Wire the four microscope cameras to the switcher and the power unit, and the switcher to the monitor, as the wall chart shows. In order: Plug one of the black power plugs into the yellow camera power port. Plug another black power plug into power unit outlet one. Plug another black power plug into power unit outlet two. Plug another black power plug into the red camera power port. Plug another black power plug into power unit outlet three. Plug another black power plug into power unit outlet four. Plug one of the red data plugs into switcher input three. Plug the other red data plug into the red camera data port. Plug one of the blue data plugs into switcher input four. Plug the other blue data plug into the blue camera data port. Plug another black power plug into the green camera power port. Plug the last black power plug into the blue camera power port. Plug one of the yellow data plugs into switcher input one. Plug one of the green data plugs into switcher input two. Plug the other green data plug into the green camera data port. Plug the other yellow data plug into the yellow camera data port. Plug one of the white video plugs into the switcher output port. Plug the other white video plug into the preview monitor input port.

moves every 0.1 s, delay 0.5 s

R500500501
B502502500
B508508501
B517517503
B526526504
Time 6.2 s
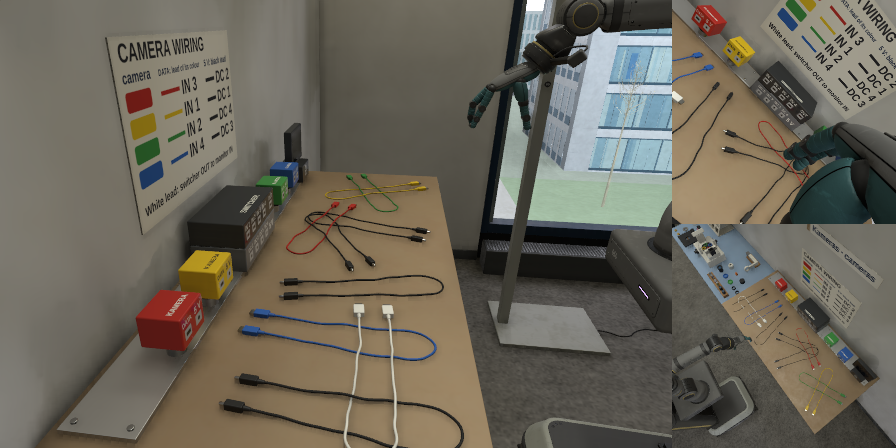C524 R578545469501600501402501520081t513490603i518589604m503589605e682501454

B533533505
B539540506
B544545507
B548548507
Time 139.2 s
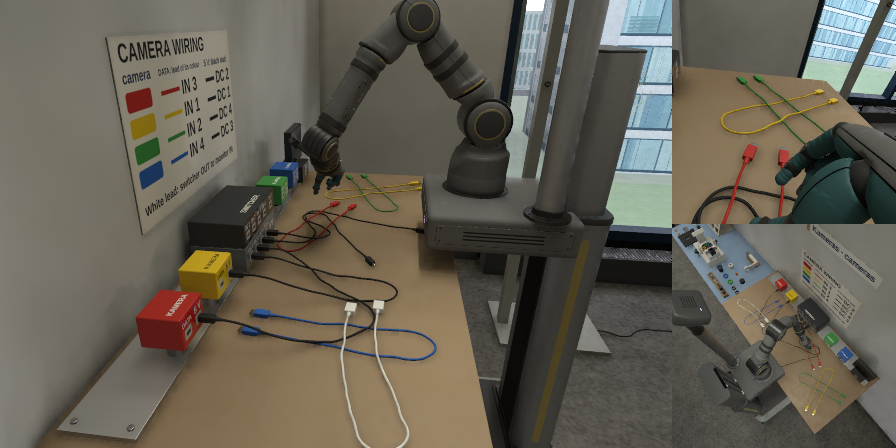C524 R495599532467587536576501565020t513517605i513561605m506537562e539501508

R510510514500524500500
R511510513500524500500
R511510512499524500500
R511511513499525500500
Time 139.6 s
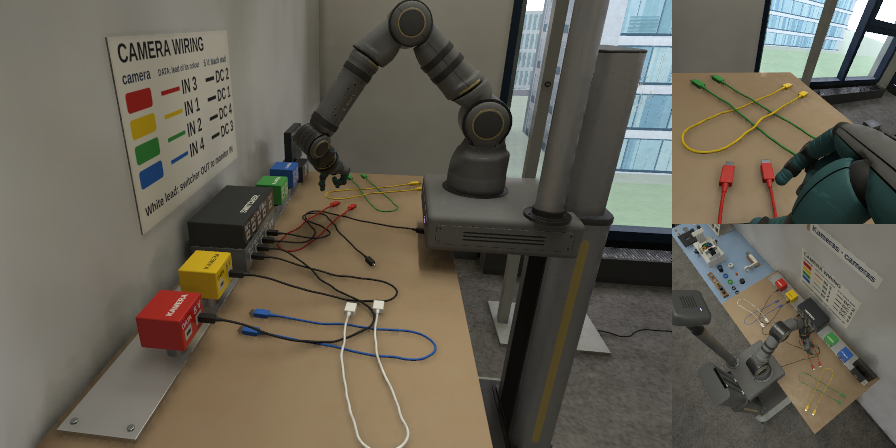C524 R499601540476587543588502547020t513517605i513561605m506537562e538503511

R511511513499525500500
R511511513500524500500
R511511513500524500500
R511511513500524500500
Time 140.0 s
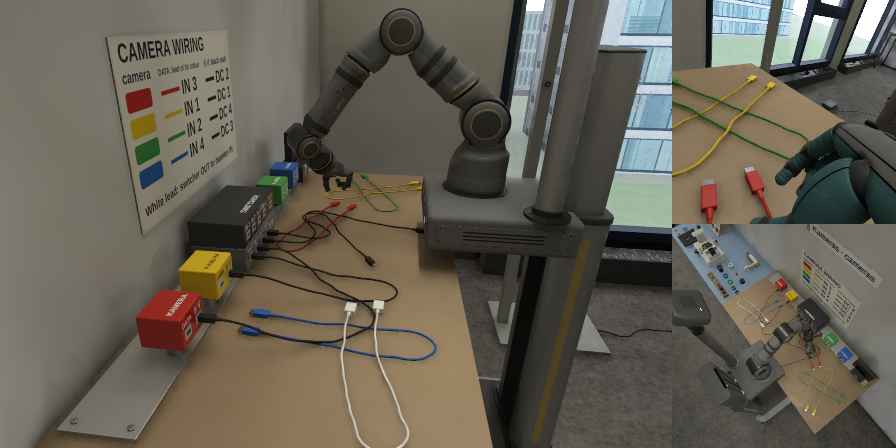C524 R504604544489587548598502519020t513517605i513561605m506537562e533508515

R511511514500524500500e497516525
R511512514500524500500e499517529
R511514513500522500500e501518532
R508520511500517500500e500521529
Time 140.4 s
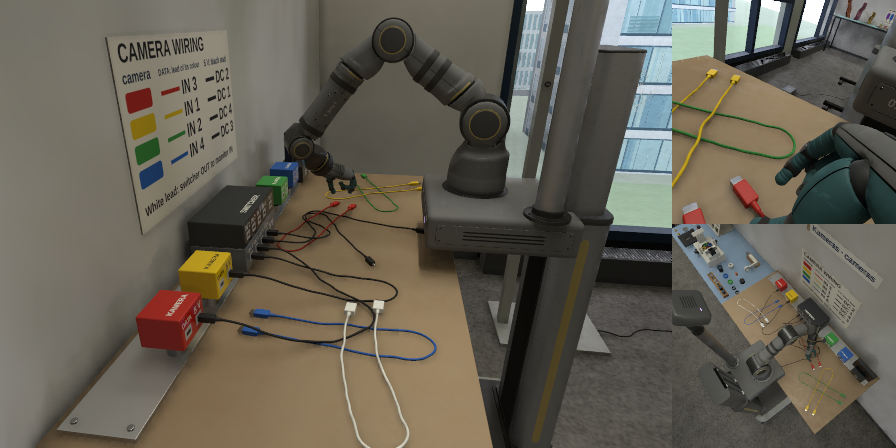C524 R507608548502587549600502493020t513517605i513561605m506537562e531513520

R506526508500511500500e498523526
R503525506e498521520
R502519504e499516515
R501513502e500511511
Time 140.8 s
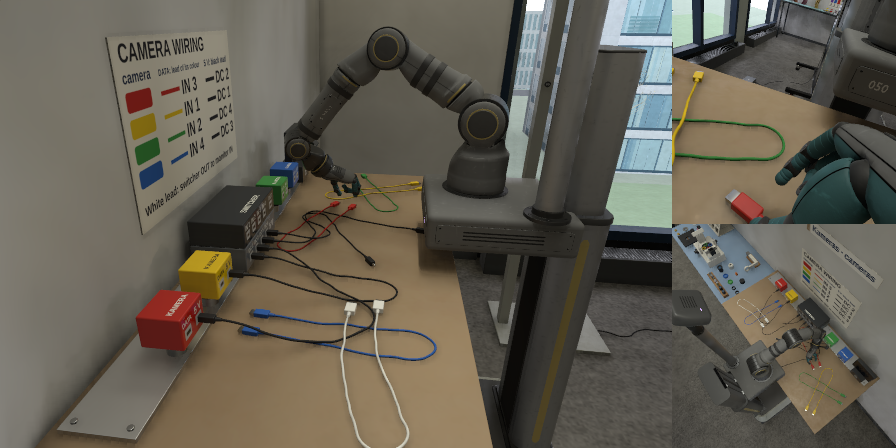C524 R511611551513587547596501471020t513517605i513561605m506537562e530516525

R501509501e501508509
hold
R500503500
hold
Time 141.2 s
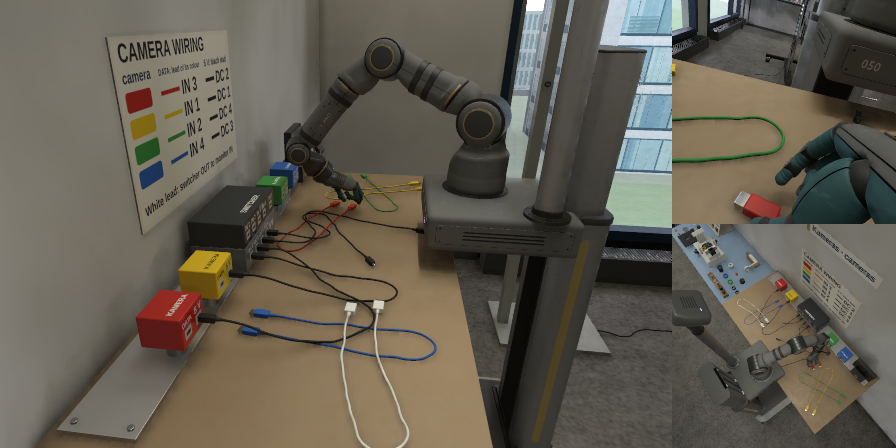C524 R513619554520587545590501457020t513517605i513561605m506537562e530524534

Rt498499500i499501501
hold
hold
Rt498503500i499498500
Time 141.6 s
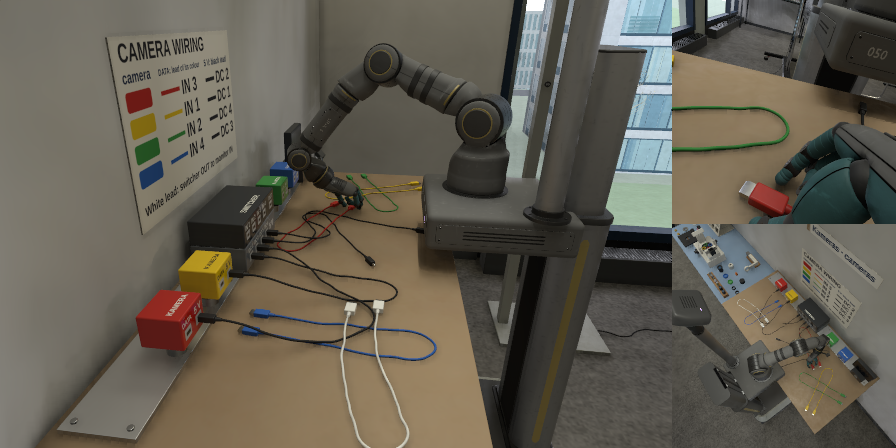C524 R513621554520587545590502457020t514517604i513561605m506537562e530526536

Rt499505500i500495500
hold
Rt499505500i500494500
Rt499505500i500493500
Rt499505500
Rt499505500i500492499
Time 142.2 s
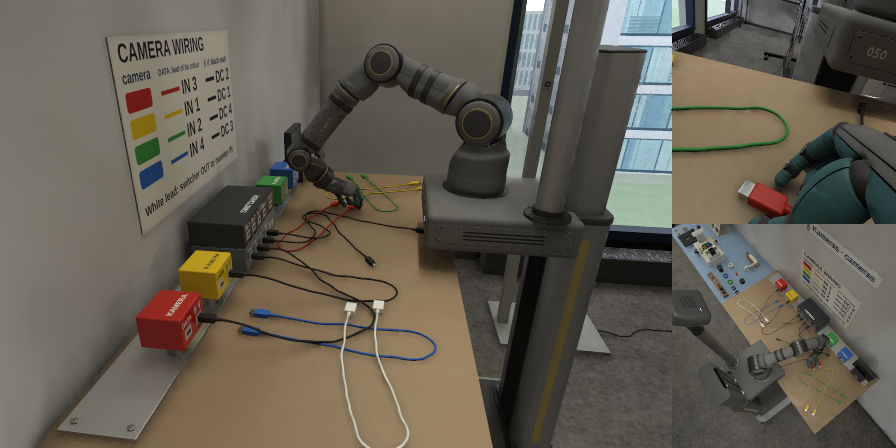C524 R513621554520587545590501456019t514518605i513560606m506537562e530526537

Rt499505500i500490499
Rt499505500i500491499
Rt499505500
Rt500510497i501490496
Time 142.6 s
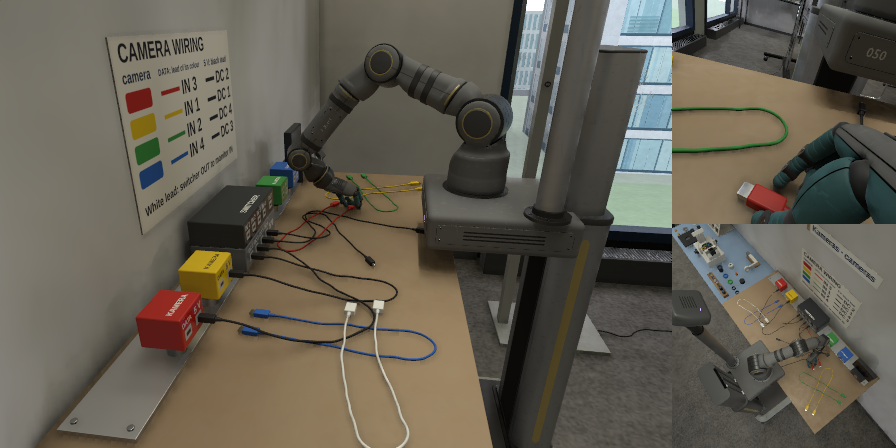C524 R514621554521587545590501456012t513523605i513558606m506537562e530526537

Rt501519492i503480491m500500497
Rt502527487i505474486
Ri505475488
R501501501m500500497
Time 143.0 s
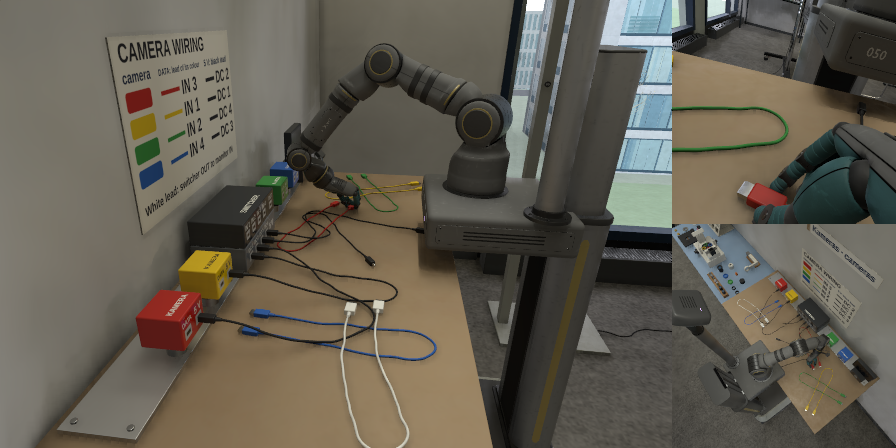C524 R513621554520587545590502456006t513526605i513552606m506537562e530525536

R501496501
R501488501m500500497
R500478500
R499469498500497500500t501519493i503481492m500500498
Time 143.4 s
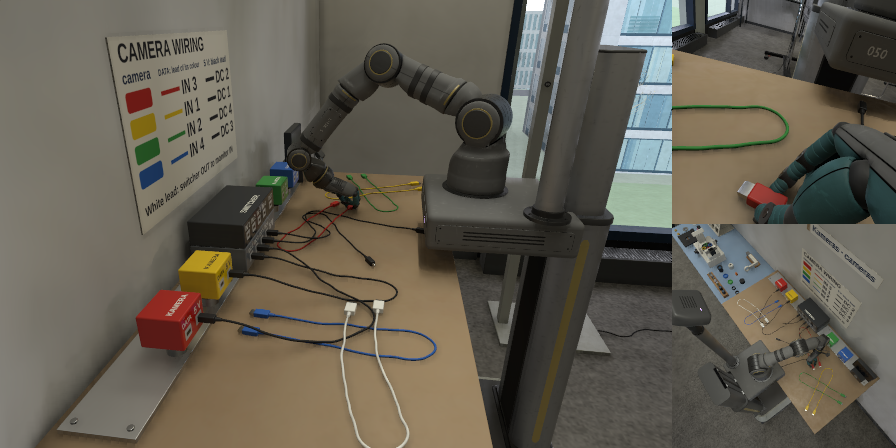C524 R513621554520587545590502457004t514527604i513549605m506537559e530526536

R498470494500492500500t500511497i502487496m500500498
R496475489500486500500i499487495m500500498
R495482485500481499500t505511497i494488495m500500498
R494487482500479499500t507512496i499488495m500501498
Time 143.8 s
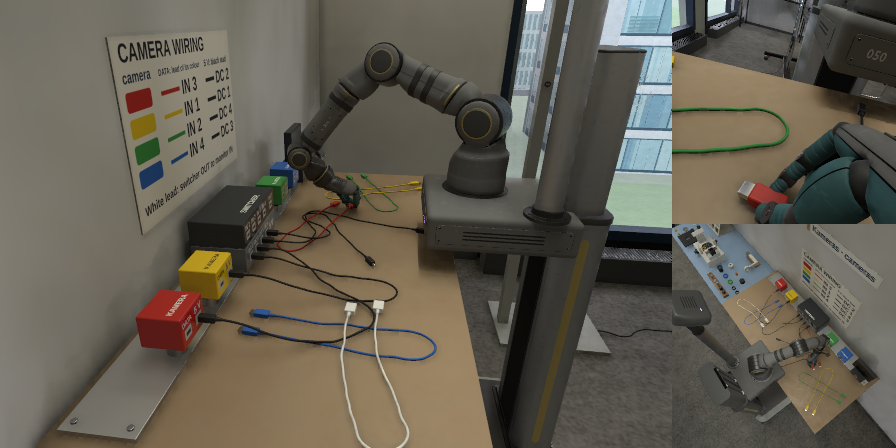C524 R513619554520587545590502457003t513528604i513550605m506537556e531524536

R494489481500477499500
R494490481499477499500
R494490482499477500500
R493490482499477500500t500513496i502488496
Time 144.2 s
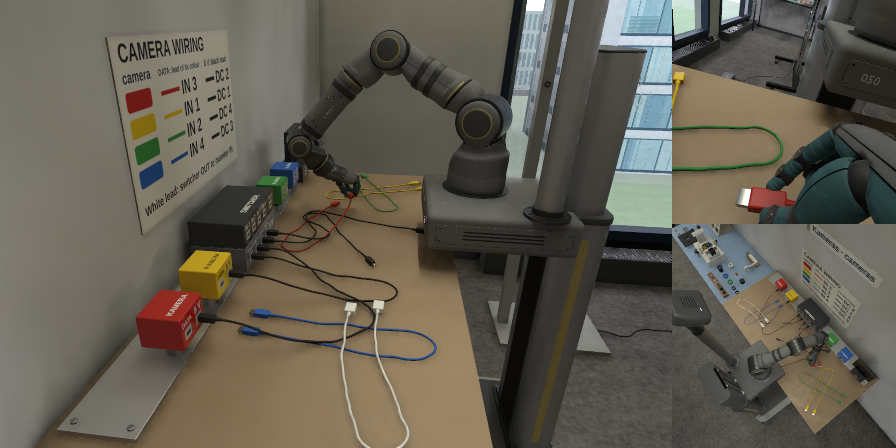C524 R512610552515587547594502467004t510527604i514550606m506537554e533517533

R493490482500476500500
R494490482500476500500
R494490482500476500500
R494491482500477500500
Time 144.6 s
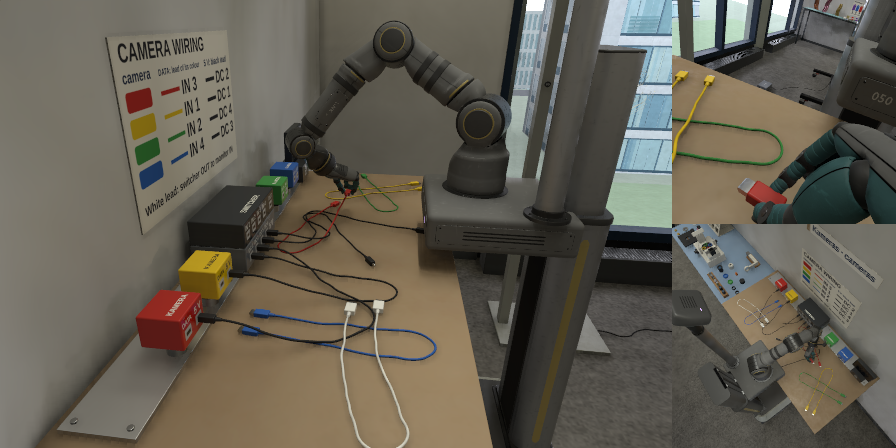C524 R510608547505587549599501488005t515527604i513550605m506538553e534514529

R492491481500477500500
R491492479500476500500
R490493476500476500500
R488495473500476500500
